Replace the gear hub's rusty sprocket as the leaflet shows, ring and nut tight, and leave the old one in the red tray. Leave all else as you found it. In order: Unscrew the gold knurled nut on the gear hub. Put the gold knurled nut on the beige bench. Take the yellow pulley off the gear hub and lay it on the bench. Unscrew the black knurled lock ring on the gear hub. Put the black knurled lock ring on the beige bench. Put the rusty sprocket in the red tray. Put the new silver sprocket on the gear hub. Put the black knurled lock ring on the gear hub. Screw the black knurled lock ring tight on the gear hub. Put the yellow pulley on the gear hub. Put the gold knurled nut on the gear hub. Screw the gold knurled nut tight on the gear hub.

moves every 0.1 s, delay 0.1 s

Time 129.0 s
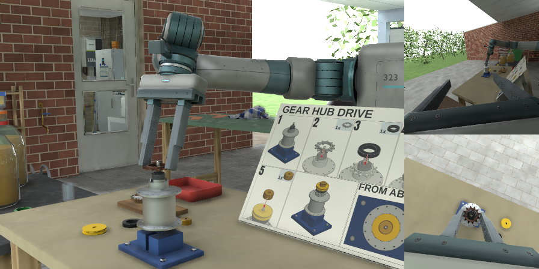C507 R477541461482594471416500555051e483495564 L633508382403510520520496598128e718555430

R501480501
R500484501
R500490501
hold
hold
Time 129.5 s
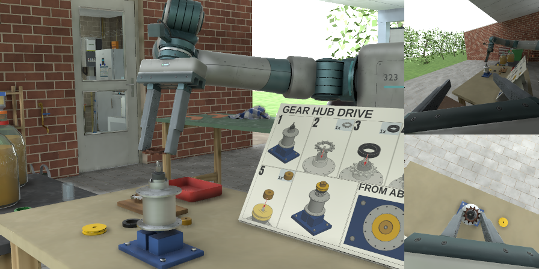C507 R477534462482594472416500555051e483492563 L633508382403510520520496598128e718555430

hold
R501498511
R503497523499501500500
R504496540499504499500e495498535
R505495553498508497500
R506496563498511496500
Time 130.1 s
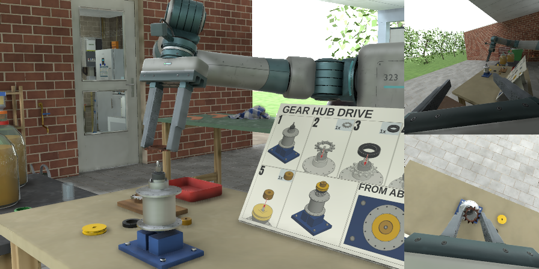C507 R477534468481594471417500556051e482492570 L633508381403510520520496598128e718555430

R507499568498512495500
R508502570498513495500
R508505570498513495500
R509507569500513496500
R509509568501513496500
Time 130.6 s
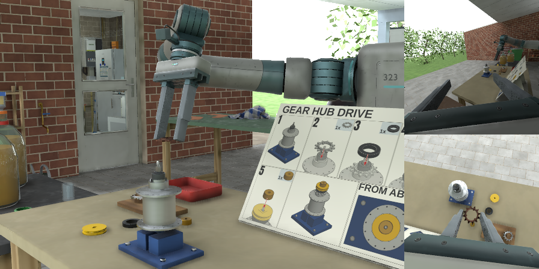C507 R481534499481594470430508571051e482495603 L633508382403510520520496598128e718555430

R509512568502514496500
R508516568503514496500
R508519568504514497500
R507522569504514497500
R507523568504514497500
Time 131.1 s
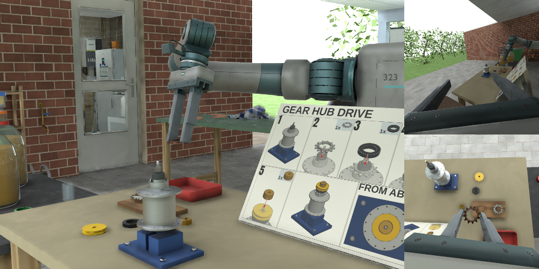C507 R484540526480595476445509583051e488499623 L633508382403510520520496598128e718555430

R507524568504514497500
R507525566504514498500
R507527565504514498500e534510550 Le499500500
R507530561504514499500e535509545
R507532555504514499500e533508538
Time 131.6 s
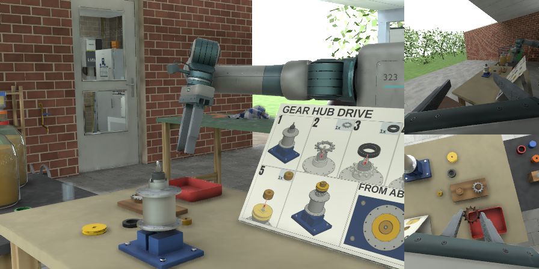C507 R487551555479597485464506593051e502503648 L633508382403510520520496598128e718555430

R505534542504514499500e524503526
R503533528503513500500e515501515
R501528515503512500500e504501505
R501521508502509500500e498499497
R501511503501506500500
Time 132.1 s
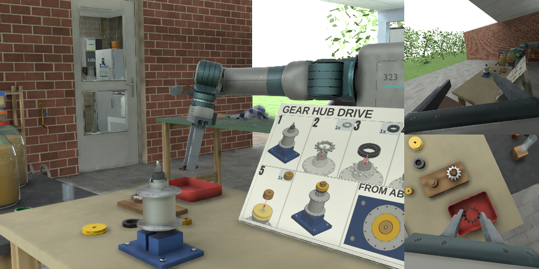C507 R488566572478597495485501599051e512505659 L633508382403510520520496598128e718555430

hold
hold
R501499501
hold
R501501501
R501508500
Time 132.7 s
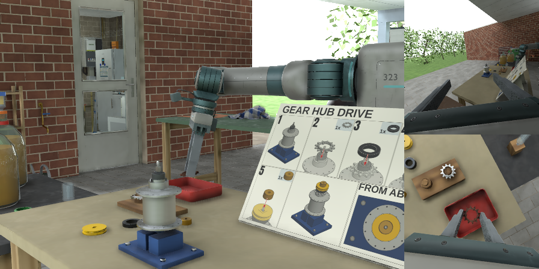C507 R488569573478597497489501599051e512505659 L633508382403510520520496598128e718555430

R502517500
R501525500
R501528500
R500524500
R501517500
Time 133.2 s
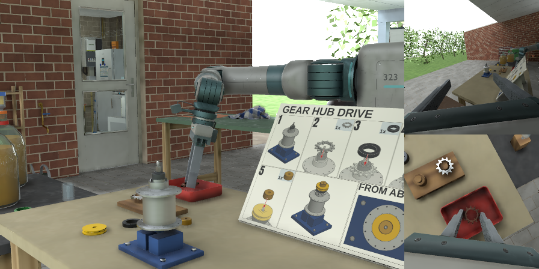C507 R489579572478598497489500599051e511504658 L633508382403510520520496598128e718555430

R501509501
R501503501
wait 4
R501499500
hold
hold
R501499500500500500514
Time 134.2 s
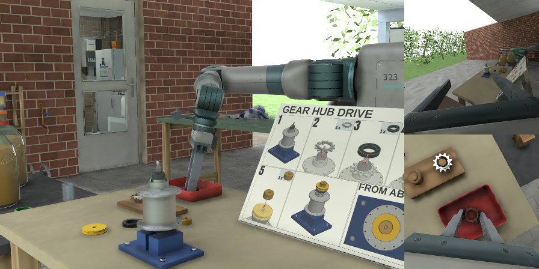C507 R489581572478597497489501599051e511504658 L633508382403510520520496598128e718555430

hold
hold
hold
R500494501
R501486501
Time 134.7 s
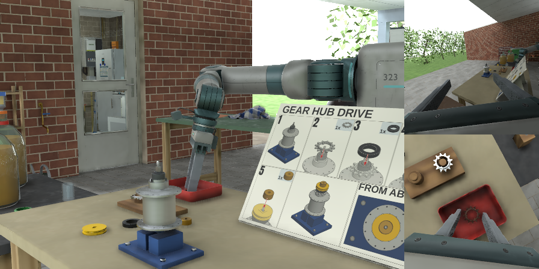C507 R489581572478597497489501599065e511504658 L633508382403510520520496598128e718555430

R500473499500500501500e500503499
R499460498500499501500e498504498
R492456492500498501500
R483460485500497502500
R472470475500495503506
